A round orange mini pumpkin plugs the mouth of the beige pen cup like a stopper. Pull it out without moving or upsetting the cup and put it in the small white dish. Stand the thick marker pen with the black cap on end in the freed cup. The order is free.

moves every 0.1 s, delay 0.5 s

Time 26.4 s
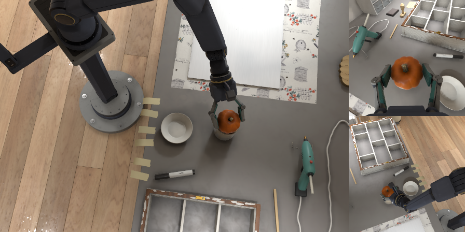C574 R542779323521562425404500472073e497677379

hold
R498500500
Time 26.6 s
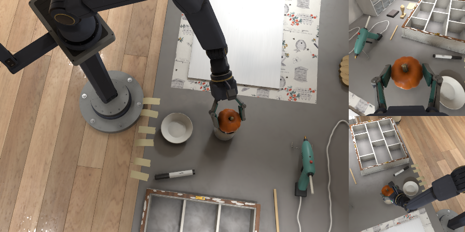C574 R542777323521562425404500472073e496676379

R491499500
R481498500
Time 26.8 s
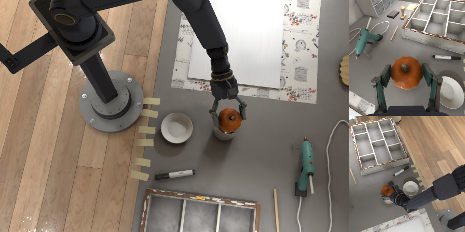C574 R542776323521562425404500473073e496676379

R468500501501499500500
R457504501502498500500
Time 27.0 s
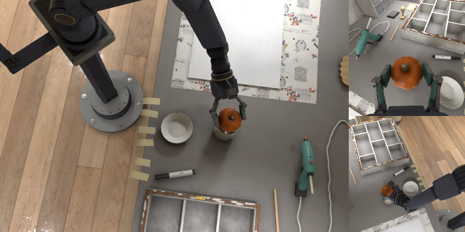C574 R542776323521562424404500473073e496676379

R452509501502498501500
R452516501502498501500
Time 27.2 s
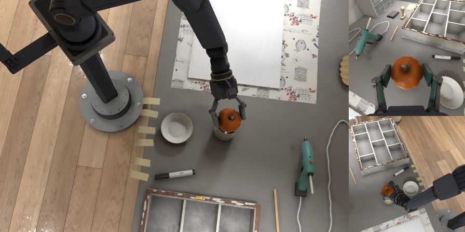C574 R540776323521562424404500473073e495675379

R456524501502498501500
R460530501503497501500
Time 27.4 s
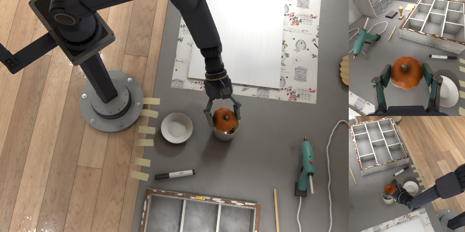C574 R533776323522562425404500472073e493672380

R470532501
R479531501
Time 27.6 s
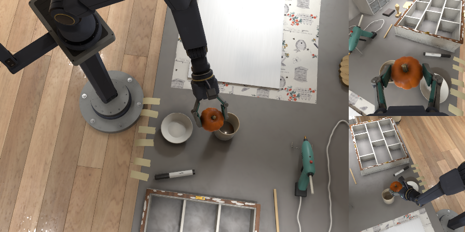C574 R523778323524564427405500470073e491670378

R488526501
R495519500
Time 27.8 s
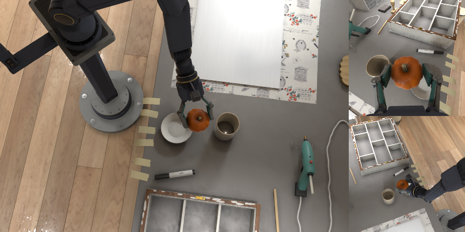C574 R513783323525565428405500468073e492672374

R499510500
hold
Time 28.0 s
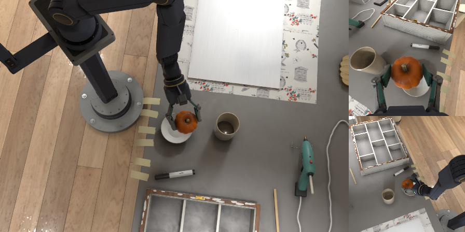C574 R506790324526566429406501466073e495678369

hold
hold
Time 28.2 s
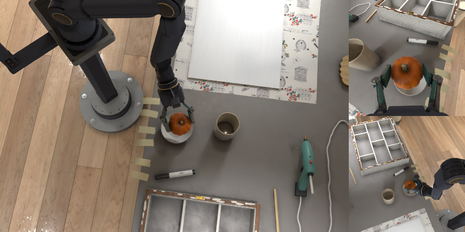C574 R503796324526566429406500466073e498684367

R500501499
R500503499
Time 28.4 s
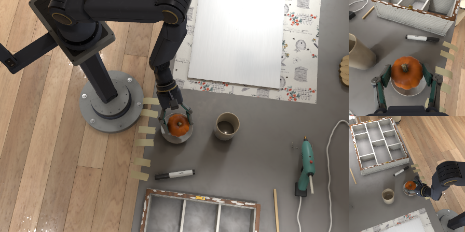C574 R502799324526566429406500466073e499687366

R500505500
R500505501
R500505501
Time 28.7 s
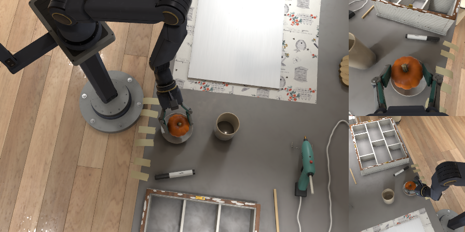C574 R502799324525566430406500466073e499687366

R500505500
R499506500
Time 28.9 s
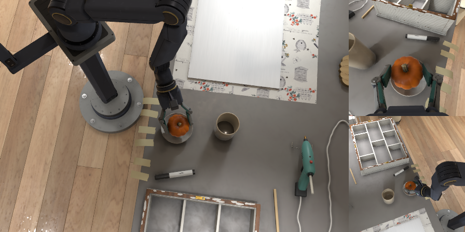C574 R502799324525566430406500466073e499688366

R499506500
R500505500
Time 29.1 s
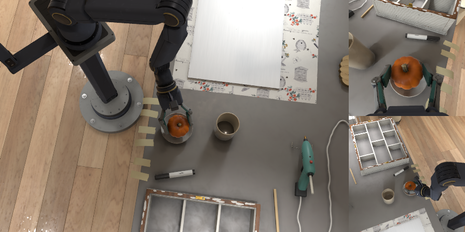C574 R502800324525566429406500466073e500689366

R501505500
R500500500
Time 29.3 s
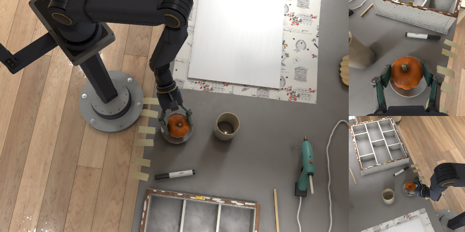C574 R502801324525566429406500466073e500690366

hold
hold
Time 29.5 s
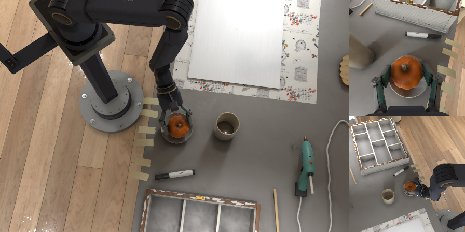C574 R502803324525566430406500466073e501692365

hold
hold
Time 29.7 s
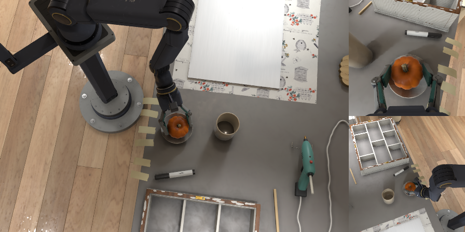C574 R502804324525566429406500466073e501693365

hold
R500500500500500500523
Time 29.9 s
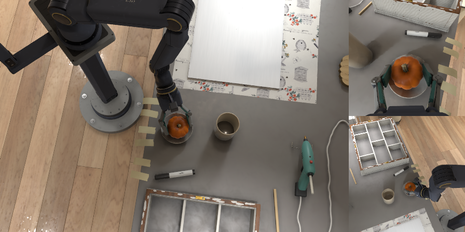C574 R502804324525566429406500466073e501692365

hold
hold
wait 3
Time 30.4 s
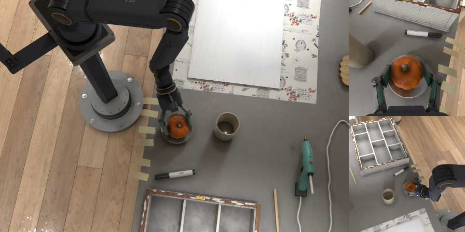C574 R502804324525566430406500466073e501692365

hold
hold
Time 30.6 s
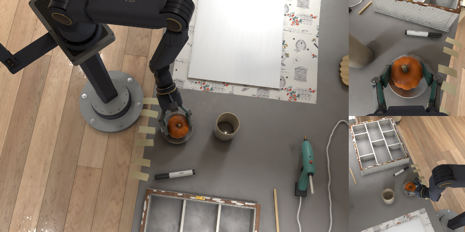C574 R502804324525566430406500466079e501692365

hold
hold
